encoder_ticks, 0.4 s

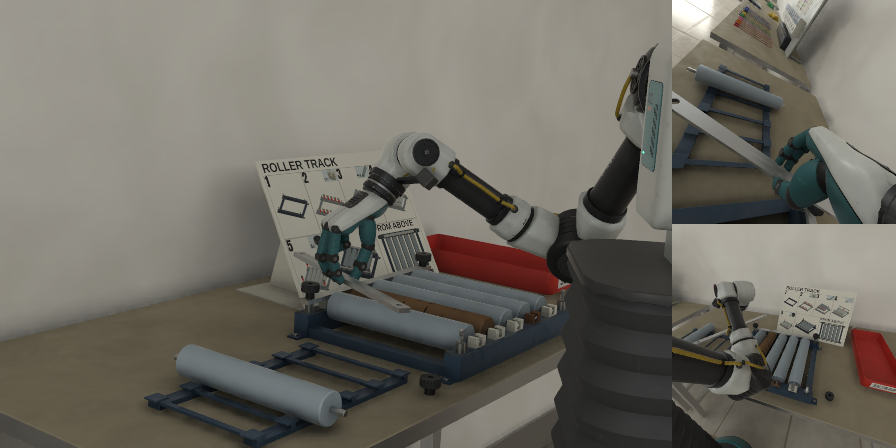R joints 12 30 114 47 -86 -15, 471 -285 134, 1 3 -100, 85 53 3, 14, tips 14 33 124, 23 62 125, 5 62 125, -10 43 56, -22 42 51. Torso joints 430. Base. Camera 327 1306 532, 10 -98 -19, -99 -11 5
2189,2385,3342,2581,1073,1879,14,14,33,124,23,62,125,5,62,125,-10,43,56,-22,42,51,430,0,0,2048

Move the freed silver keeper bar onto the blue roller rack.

2251,2275,3310,2565,978,1751,0,17,64,110,21,46,119,5,46,117,-10,43,56,-21,42,51,430,0,0,2048
